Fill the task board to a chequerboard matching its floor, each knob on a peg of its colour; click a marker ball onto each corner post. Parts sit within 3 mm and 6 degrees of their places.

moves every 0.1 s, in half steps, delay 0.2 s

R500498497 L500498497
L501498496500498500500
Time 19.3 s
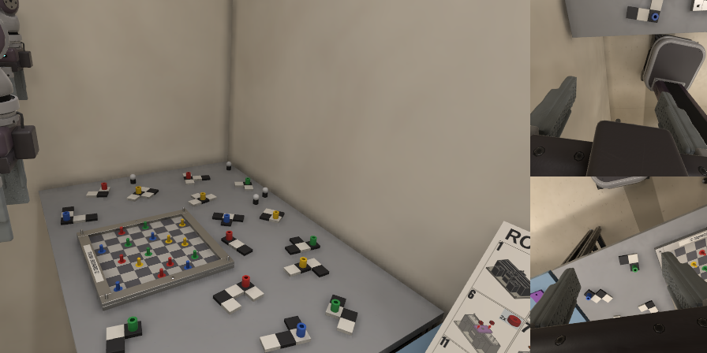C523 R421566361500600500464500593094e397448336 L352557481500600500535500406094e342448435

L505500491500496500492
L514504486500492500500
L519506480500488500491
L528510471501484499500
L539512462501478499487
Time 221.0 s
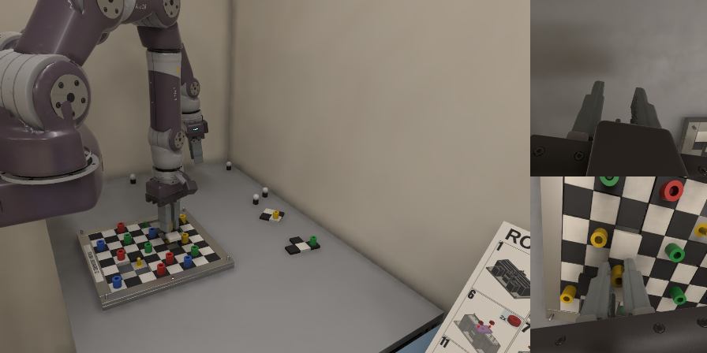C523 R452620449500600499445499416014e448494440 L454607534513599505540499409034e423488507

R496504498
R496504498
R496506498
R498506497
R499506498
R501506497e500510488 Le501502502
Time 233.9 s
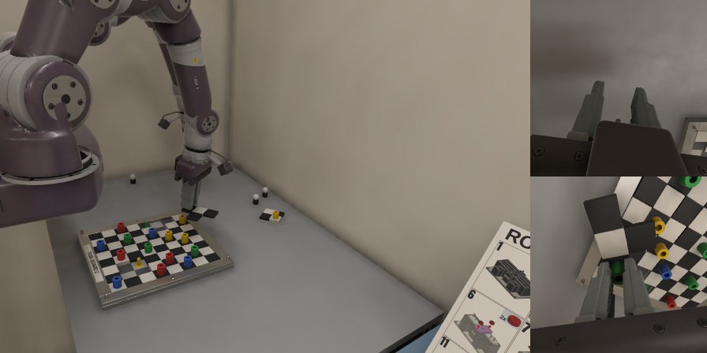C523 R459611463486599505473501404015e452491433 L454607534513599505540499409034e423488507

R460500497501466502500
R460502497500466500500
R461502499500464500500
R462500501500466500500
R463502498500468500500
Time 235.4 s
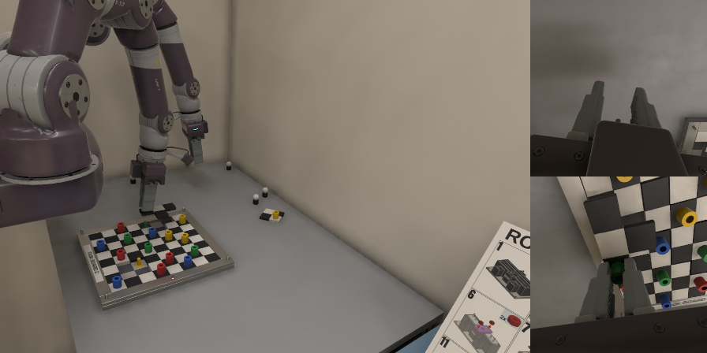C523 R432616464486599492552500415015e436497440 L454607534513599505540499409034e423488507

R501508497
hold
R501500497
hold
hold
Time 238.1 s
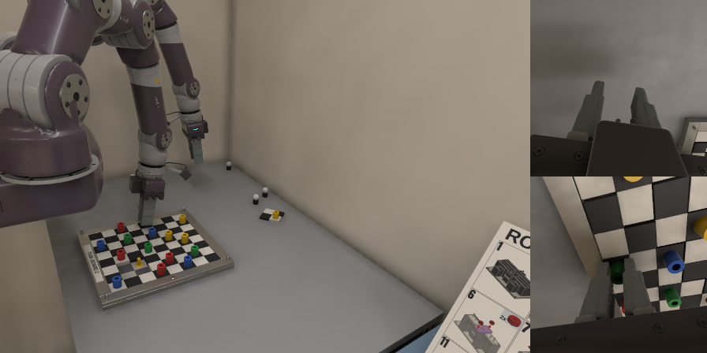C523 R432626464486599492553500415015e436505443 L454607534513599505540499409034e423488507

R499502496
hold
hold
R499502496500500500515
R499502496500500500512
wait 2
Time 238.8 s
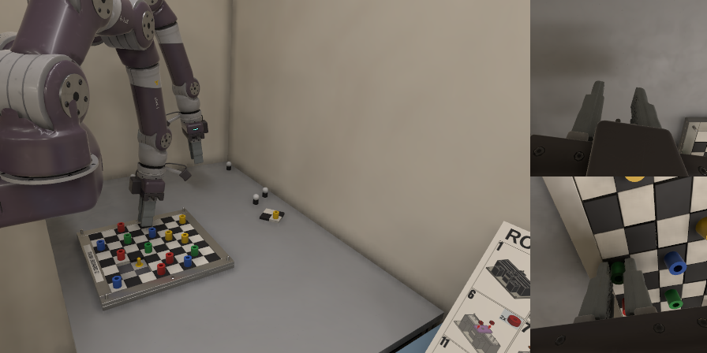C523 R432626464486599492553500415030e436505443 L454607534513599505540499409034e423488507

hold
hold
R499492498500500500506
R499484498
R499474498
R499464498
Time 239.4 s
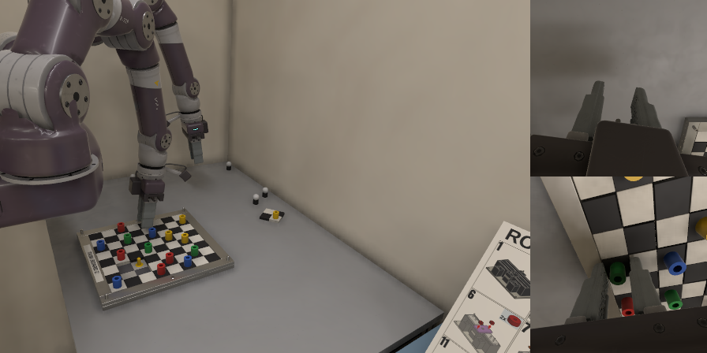C523 R432626464486599492553500415029e436505443 L454607534513599505540499409034e423488507

R506462498500508500500
R516464502500518500500
R522472505500526500500
R527478509500532500500
R530484509498534501500
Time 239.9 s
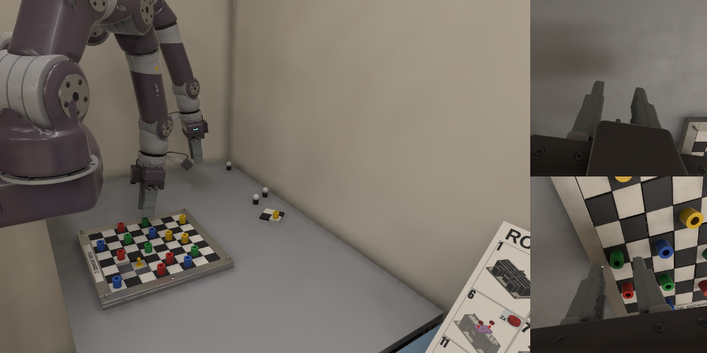C523 R434616465486599494545501411033e438496439 L454607534513599505540499409034e423488507

R533486510498534501500
R533492510501534502500
R533496510503534501500
R533498510500536500500
R533496510500536500500
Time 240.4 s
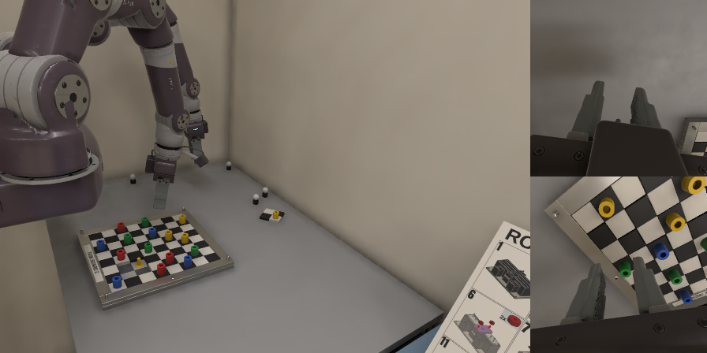C523 R443613468483599499513501401033e444495438 L454607534513599505540499409034e423488507

R533496507500534500500
R533496507500534500500
R532498508500536500500
R532498508500536500500
R532498508500534500500
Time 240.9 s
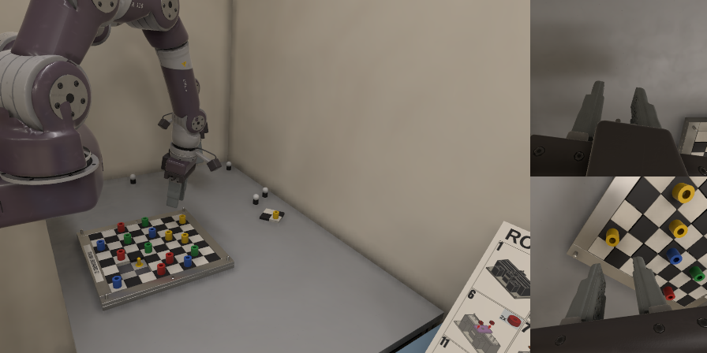C523 R451613470483598504482500402033e449495437 L454607534513599505540499409034e423488507

R533498507500534500500
R534498509500536500500
R534500511502536499500
R534500511502534499500
R534498509501534502500
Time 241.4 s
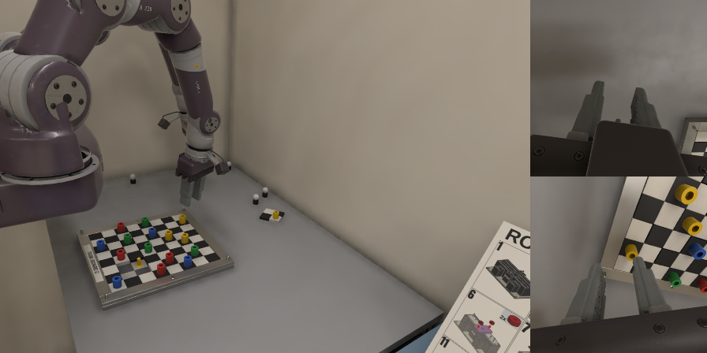C523 R462613474485598510447500415033e455496436 L454607534513599505540499409034e423488507

R535498506501534502500
R535498506502536499500
R534500509502536499500
R533500510500534500500
R532498508500534500500
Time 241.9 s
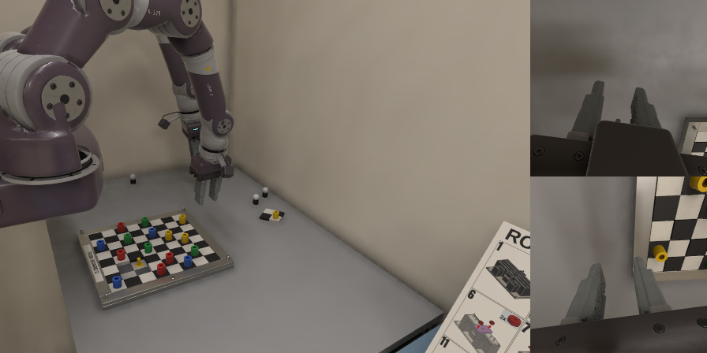C523 R471613476488598515424500435033e459497436 L454607534513599505540499409034e423488507

R533498507502536499500
R536498508502536499500
R534498509502534499500
R534498509502534499500
R535500506500536500500
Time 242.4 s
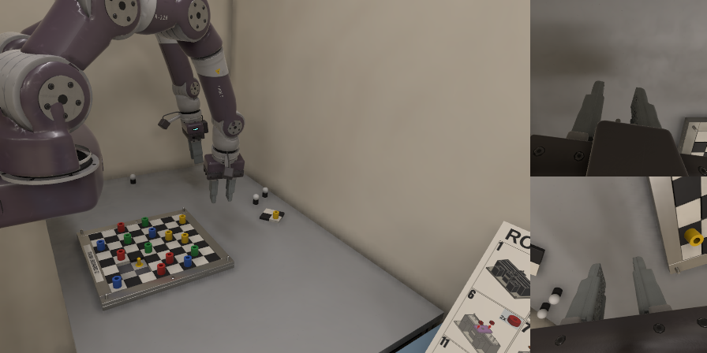C523 R482613480494598519405500468033e464499436 L454607534513599505540499409034e423488507

R534500504500536500500
R534498504502534499500
R532496505502534499500
R534494509502534499500
R534498509502536499500
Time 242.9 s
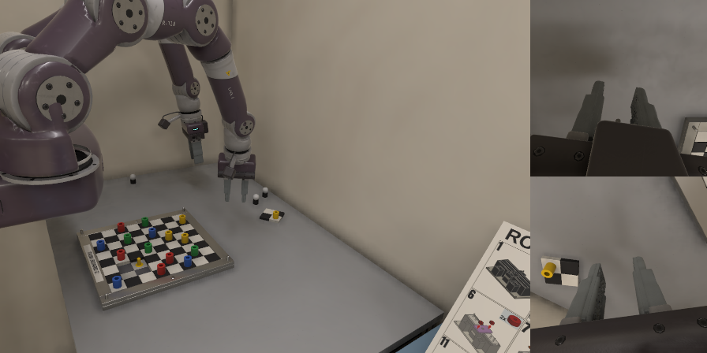C523 R491613482501598520400500502033e467501437 L454607534513599505540499409034e423488507

R534498509502536499500
R534498509502534499500
R533498507502534499500
R532500505502536499500
R530502506502536499500
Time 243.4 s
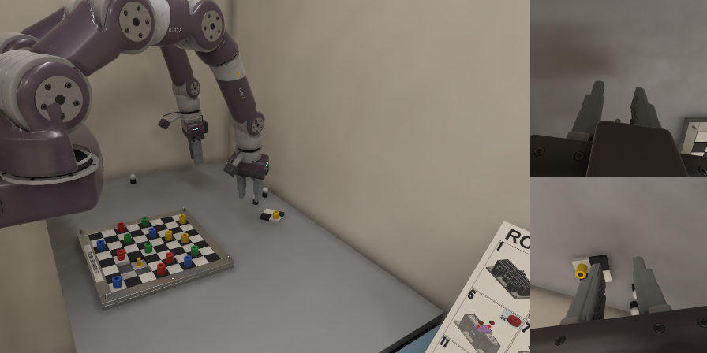C523 R501613485508598520406500535033e470504438 L454607534513599505540499409034e423488507

R530502506502534499500
R530502506502532499500
R528506503500530500500
R528508503500528500500
R525508502502524499500
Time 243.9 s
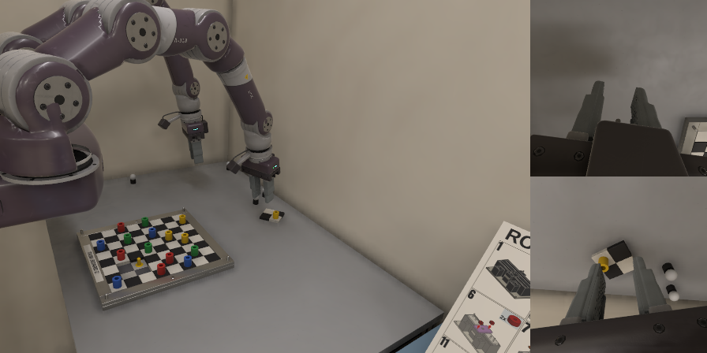C523 R509614487513598517421500562033e472508439 L454607534513599505540499409034e423488507

R522508505501522497500
R520514506501522497500
R518518505502520499500
R514524503502514499500
R507532500500508500500
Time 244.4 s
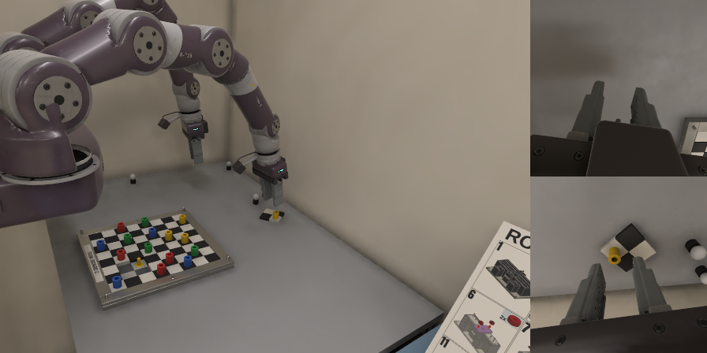C523 R517618489518598513440500580033e474517440 L454607534513599505540499409034e423488507

R502530499
R498526497502500499500
R498522497
R501516497
R499512496
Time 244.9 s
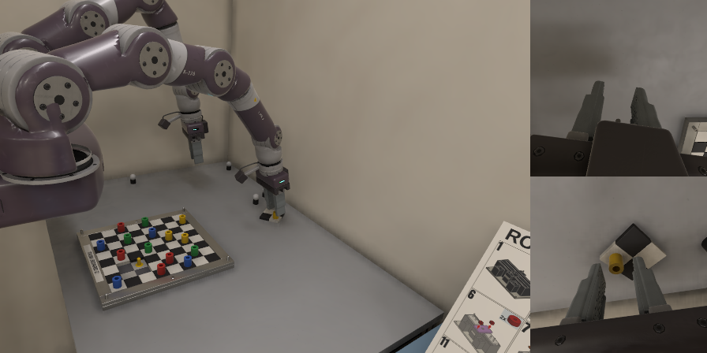C523 R518626489518598512444500583033e475525441 L454607534513599505540499409034e423488507

R499506496
hold
R499498498
R499498498500500500466
hold
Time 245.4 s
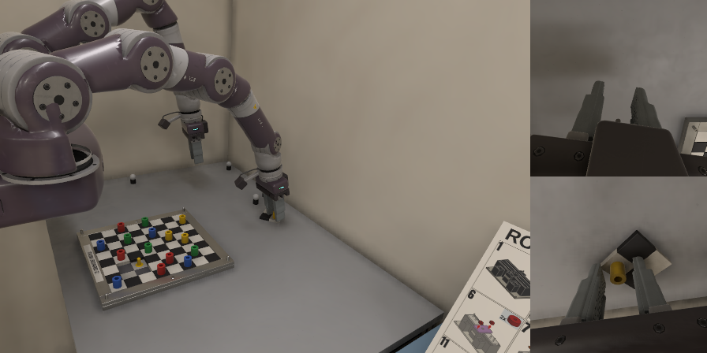C523 R518629489519597512444500583033e475527441 L454607534513599505540499409034e423488507

hold
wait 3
R499492498
R499484498
R499470496
R498460494
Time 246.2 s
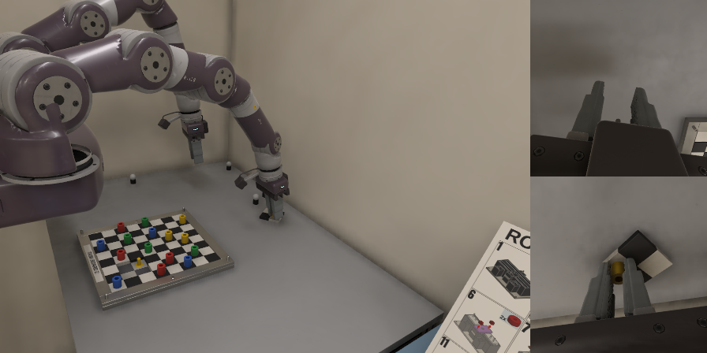C523 R518628489519597512444500583015e475526441 L454607534513599505540499409034e423488507

R492452488500494500500
R484450482500486500500
R473454477500476500500
R465462475498470501500
R463472472498466501500
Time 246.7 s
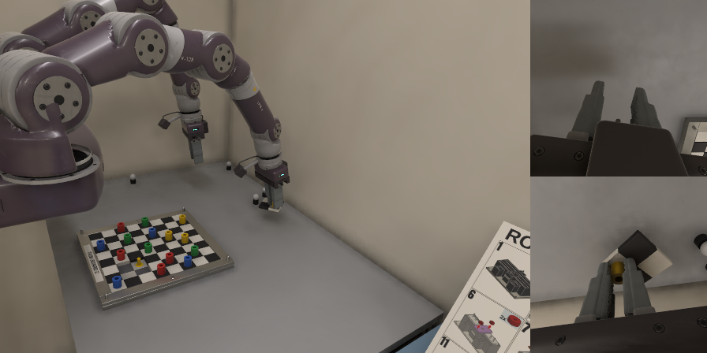C523 R516617487518597514438500578015e473511438 L454607534513599505540499409034e423488507

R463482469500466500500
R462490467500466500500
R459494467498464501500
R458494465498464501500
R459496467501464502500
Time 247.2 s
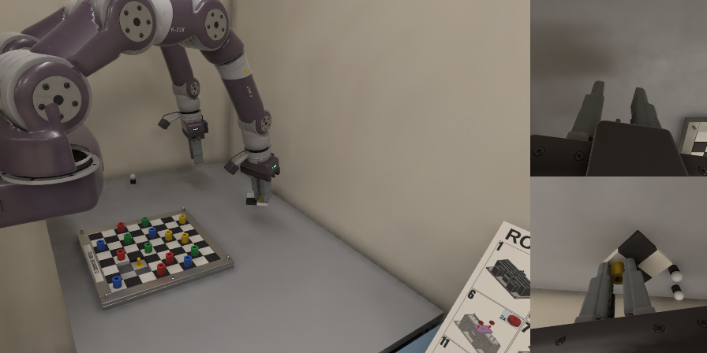C523 R506611479513597519416501554015e471499434 L454607534513599505540499409034e423488507

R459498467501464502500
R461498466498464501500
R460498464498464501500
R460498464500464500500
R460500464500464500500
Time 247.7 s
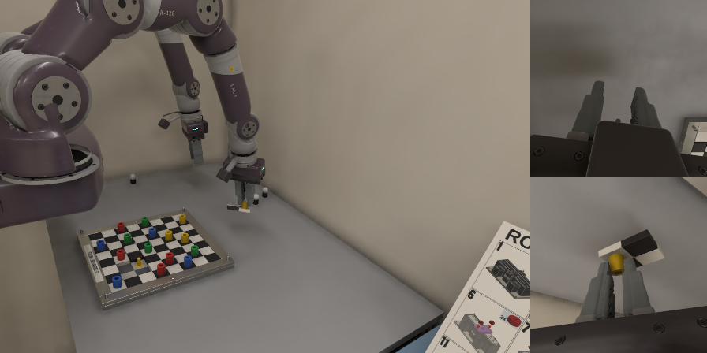C523 R495611470506597522403501522000e468495429 L454607534513599505540499409034e423488507

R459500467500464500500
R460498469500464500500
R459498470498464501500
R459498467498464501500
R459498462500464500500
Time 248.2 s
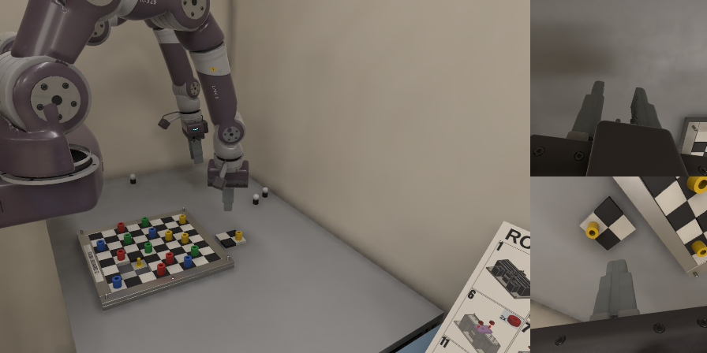C523 R484611461498597523401501488000e462493422 L454607534513599505540499409034e423488507

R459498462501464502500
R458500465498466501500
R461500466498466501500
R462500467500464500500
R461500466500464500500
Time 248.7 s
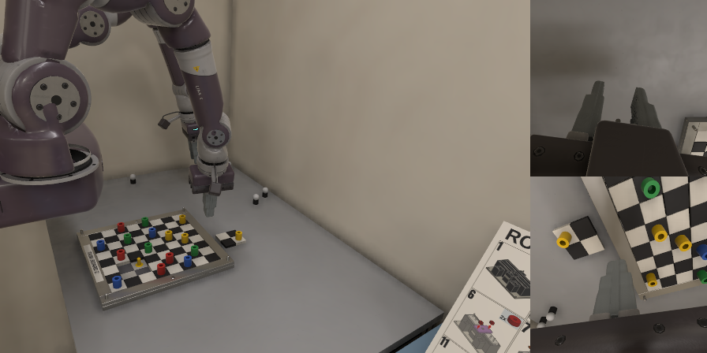C523 R473611453491597521409501458000e458492417 L454607534513599505540499409034e423488507

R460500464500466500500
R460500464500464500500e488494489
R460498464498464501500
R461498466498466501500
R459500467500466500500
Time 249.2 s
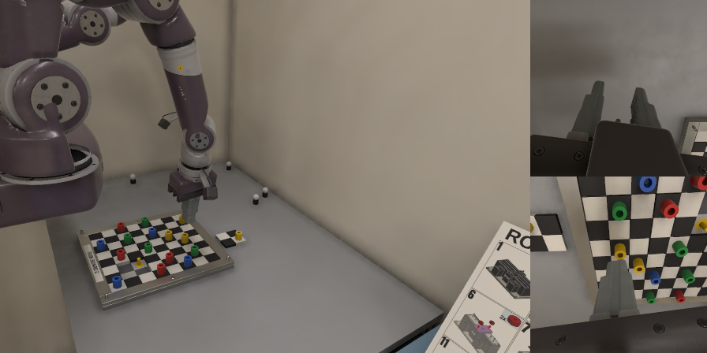C523 R462611443485597516431501427000e453491412 L454607534513599505540499409034e423488508

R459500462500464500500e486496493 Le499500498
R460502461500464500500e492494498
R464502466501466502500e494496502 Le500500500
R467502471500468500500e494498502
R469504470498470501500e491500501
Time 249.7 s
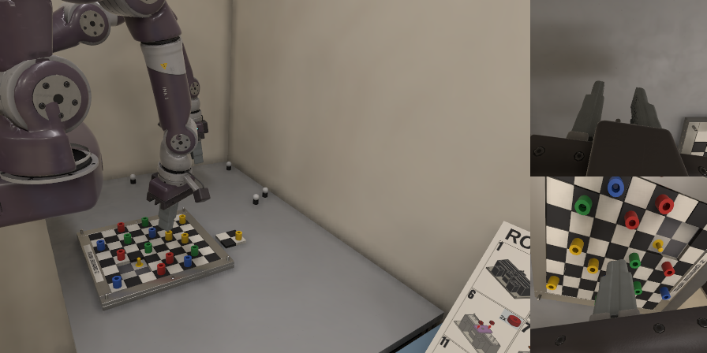C523 R451611434480598510460501408000e449489410 L454607534513599505540499409034e423488508

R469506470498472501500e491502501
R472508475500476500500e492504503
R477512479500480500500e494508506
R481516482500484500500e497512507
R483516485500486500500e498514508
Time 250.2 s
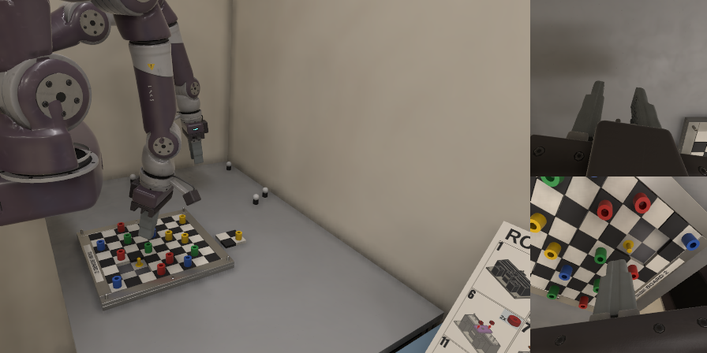C523 R443613427478598504486501401000e446490410 L454607534513599505540499409034e423488508

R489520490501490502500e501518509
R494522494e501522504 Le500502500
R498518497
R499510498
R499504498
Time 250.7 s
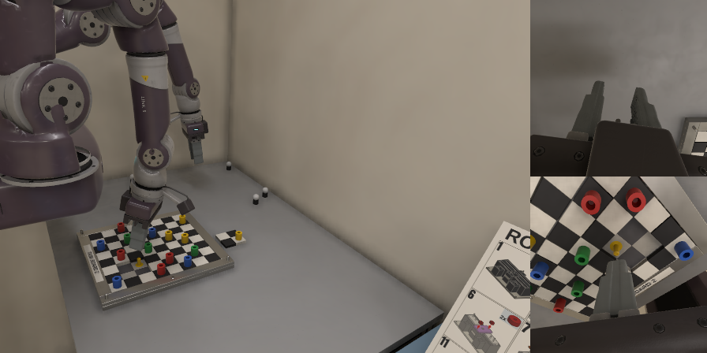C523 R440618424477597502495501400000e446494412 L454607534513599505540499409034e423489507

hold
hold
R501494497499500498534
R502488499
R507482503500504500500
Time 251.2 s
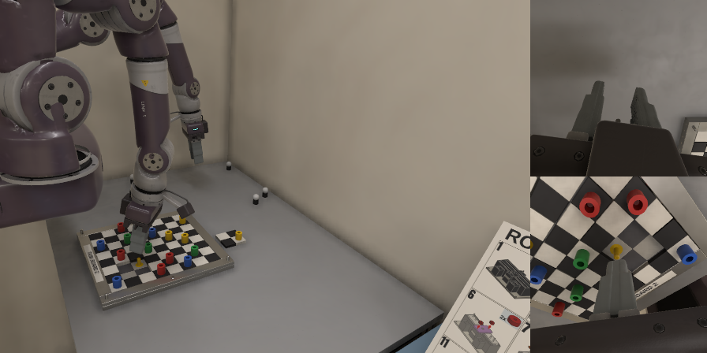C523 R440619424478597502495501400012e446495412 L454607534513599505540499409034e423488507

R510480505502510499500
R517480511501518497500
R521484515499522498500
R528488520498524497500
R533488521499528496500
